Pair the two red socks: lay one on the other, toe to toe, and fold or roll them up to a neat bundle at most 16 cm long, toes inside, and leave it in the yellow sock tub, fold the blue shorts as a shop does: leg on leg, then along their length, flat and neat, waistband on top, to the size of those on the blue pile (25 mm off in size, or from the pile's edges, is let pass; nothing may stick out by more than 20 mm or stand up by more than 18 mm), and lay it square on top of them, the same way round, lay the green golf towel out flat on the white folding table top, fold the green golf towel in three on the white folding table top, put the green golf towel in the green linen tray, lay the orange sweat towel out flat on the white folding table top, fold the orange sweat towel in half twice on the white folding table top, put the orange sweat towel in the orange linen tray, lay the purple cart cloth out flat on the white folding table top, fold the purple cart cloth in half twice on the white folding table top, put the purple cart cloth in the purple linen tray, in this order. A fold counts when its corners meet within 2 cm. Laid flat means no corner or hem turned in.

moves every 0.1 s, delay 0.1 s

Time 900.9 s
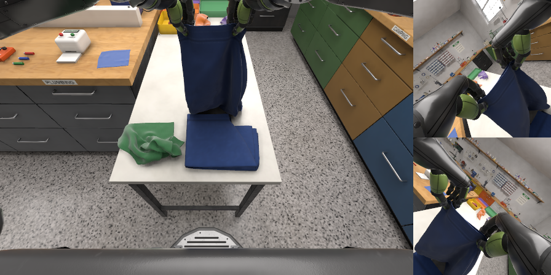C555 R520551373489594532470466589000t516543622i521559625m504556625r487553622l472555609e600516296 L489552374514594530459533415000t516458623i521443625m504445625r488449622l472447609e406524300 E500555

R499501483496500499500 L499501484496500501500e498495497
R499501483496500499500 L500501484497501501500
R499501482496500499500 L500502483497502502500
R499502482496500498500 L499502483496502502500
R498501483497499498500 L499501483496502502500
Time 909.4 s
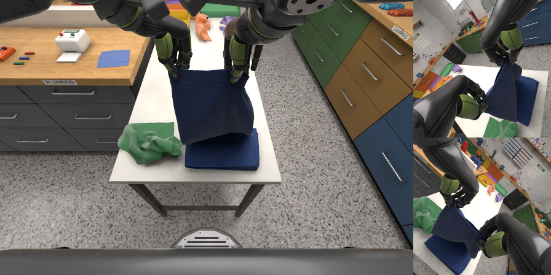C555 R516554328499600503484497599000t516542622i521559625m504556625r487553622l472555609e596502290 L486557337502600502437503422000t516458623i521443625m504445625r488449622l472447609e398521293 E500555

R498499494 L499502496
R498499495500501500500e496495498 L499501496500501500500
R499499496 L499500497
R499499496500501500500 L500500497499501500500
hold
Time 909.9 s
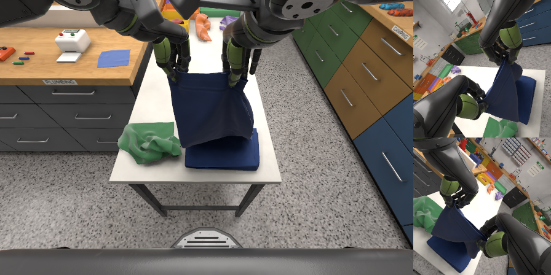C555 R515554327500600502487498599000t516542622i521559625m504556625r487553622l472555609e595500289 L485558336502600502435503424000t516458623i521443625m504445625r488449622l472447609e397522292 E500555

hold
hold
hold
hold
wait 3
R503503500499498500500 L501502498500499501500
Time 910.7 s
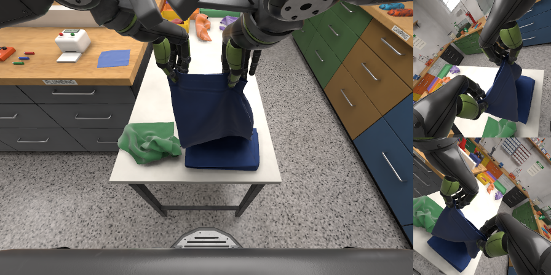C555 R515554326500600502487498599000t516542622i521559625m504556625r487553622l472555609e595500289 L485558335502600501435502424000t516458623i521443625m504445625r488449622l472447609e397522292 E500555

R505507502499496500500 L502506498500497502500
R506513503499494500500 L504510497500496502500
R507516504498493500500 L505512496499495502500
R508519503497491499500 L505515494498493502500
R507521502497489499500 L505517493498493502500
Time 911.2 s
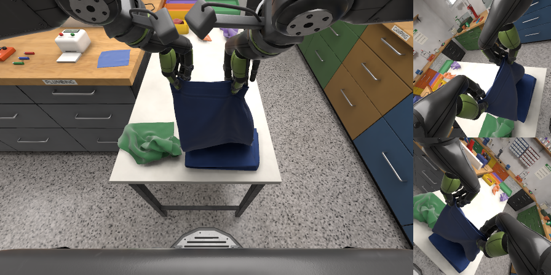C555 R518561328500600499477501597000t516542622i521559625m504556625r487553622l472555609e599505290 L487563334499600500440499420000t516458623i521443625m504445625r488449622l472447609e398522294 E500555

R506522501497489499500 L505519491498493502500
R505523500497489499500 L504520490497493502500e508499506
R504523500498491499500 L503520493497495501500
R503523502498494500500 L502520497498497501500
R501522506499496500500e501511506 L500521502
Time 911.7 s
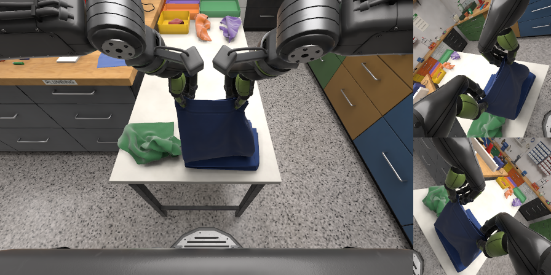C555 R520574329503600494459507591000t516542622i521559625m504556625r487553622l472555609e604515293 L489574331496600494450493414000t516458623i521443625m504445625r488449622l472447609e402522297 E500555

R500522509499497499500e498509507 L499521507499500501500
R500520511499498499500e496510508 L499520510
R500519512 L500518512499500501500
R500516514499500500500 L500516514
R500515516499500499500 L499515516499500501500
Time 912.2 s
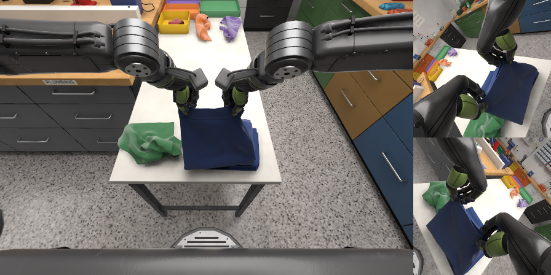C555 R521586335504600491456510589000t516542622i521559625m504556625r487553622l472555609e603521296 L489586336494600492451490413000t516458623i521443625m504445625r488449622l472447609e404528301 E500555

R500514517499500499500 L499514517
R499513518499500499500 L500514518499500501500
R499513519499500499500 L499514519499500501500
R499514519498500500500 L499514520499500501500
R499514518499500500500 L499515519499500500500e509507506
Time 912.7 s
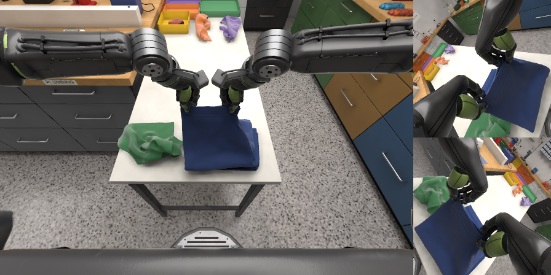C555 R520594346506599488455513589000t516542622i521559625m504556625r487553622l472555609e599526301 L489594346493599490451487414000t516458623i521443625m504445625r488449622l472447609e407533304 E500555

R500513517499500499500e489506508 L499515518499500500500
R500514517499500499500 L500514518499500501500
R499514518499500499500 L500514518499500501500
R500516517 L500516518499500501500
R500515517499500500500 L499515518499499501500
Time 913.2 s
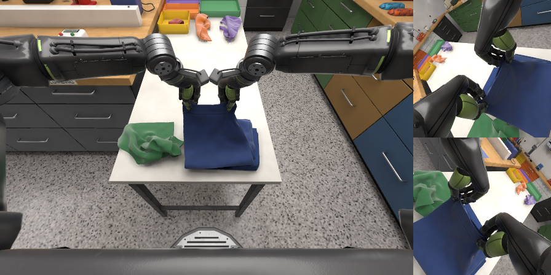C555 R520603356508599485456517588000t516542622i521559625m504556625r487553622l472555609e594531306 L488603357491599487451484414000t516458623i521443625m504445625r488449622l472447609e412537308 E500555

R500515517499501499500 L499515517499500501500
R500515517499501499500 L499516516499500501500
R500516516499500499500 L499516516499500501500
R500517516499500499500 L499516516499500501500
R500517515499500499500 L500516515499500500500
